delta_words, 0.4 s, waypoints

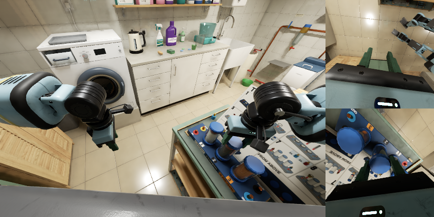R 265 377 196, 0 100 0, -98 0 20, 55. L -183 380 203, 0 100 0, 32 0 -95, 42. Base. Head 3 45. Camera 1395, 0 71 71, 100 0 0

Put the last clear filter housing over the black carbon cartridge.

R down 3 close 9 L right 0 B500500500
